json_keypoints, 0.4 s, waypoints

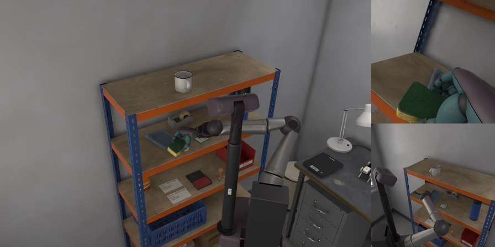R 247 453 411, -11 42 -90, 48 81 32, 47, tips 16 12 124, 20 74 126, 3 74 125, -13 71 122, -28 70 109. Camera -1062 102 1429, 81 19 -55, 23 -97 0
{"arm": {"points": [260.5, 401.9, 519.2, 231.3, 425.3, 400.5, 263.4, 479.8, 422.1], "thumb": [15.8, 12.1, 124.5], "index": [20.5, 74.0, 125.6], "middle": [3.4, 73.8, 125.5], "ring": [-13.2, 70.5, 122.3], "little": [-27.7, 70.0, 109.3]}}

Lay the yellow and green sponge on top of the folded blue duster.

{"arm": {"points": [348.9, 485.5, 514.2, 320.8, 511.1, 397.5, 345.9, 553.2, 411.9], "thumb": [14.9, 20.0, 124.0], "index": [20.5, 71.7, 125.3], "middle": [3.5, 73.2, 125.1], "ring": [-13.0, 67.9, 121.8], "little": [-27.5, 69.5, 109.3]}}
